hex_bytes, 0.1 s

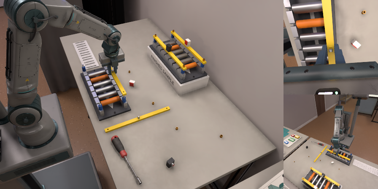R -140 725 858, -6 99 13, 91 0 41, 17. Base. Camera 843, 0 72 69, 100 -1 0

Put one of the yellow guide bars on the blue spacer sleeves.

80580C83A800800800FFF800800800
